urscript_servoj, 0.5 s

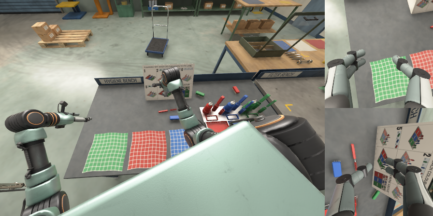R joints 19 2 105 0 -96 10, 593 -255 233, 46 -4 -89, 87 -17 46, 30, tips 0 -24 146, 12 23 147, -12 23 147. L joints 17 19 105 37 -93 65, 575 254 249, 43 -30 -85, -58 -82 0, 61, tips 0 40 145, 12 -38 146, -12 -39 146. Torso joints 879. Base. Head -25 56. Camera 118 -29 788, 50 -24 -83, -42 -91 0
servoj([0.3258, 0.0310, 1.8249, -0.0082, -1.6669, 0.1737]) # right
rq_move(194) # right
set_thumb([0.000, -0.024, 0.146]) # right
set_index([0.012, 0.023, 0.147]) # right
set_middle([-0.012, 0.023, 0.147]) # right
servoj([0.2989, 0.3367, 1.8403, 0.6408, -1.6192, 1.1374]) # left
rq_move(131) # left
set_thumb([0.000, 0.040, 0.145]) # left
set_index([0.012, -0.038, 0.146]) # left
set_middle([-0.012, -0.039, 0.146]) # left
set_torso([0.879])
set_base([0.000, 0.000, 0.0000])
set_head([-0.4351, 0.9789])

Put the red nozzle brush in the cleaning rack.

servoj([0.3616, 0.0083, 1.6456, -0.0436, -1.7241, 0.1983]) # right
set_middle([-0.012, 0.023, 0.146]) # right
rq_move(130) # left
set_index([0.012, -0.039, 0.146]) # left
set_head([-0.4324, 0.9783])
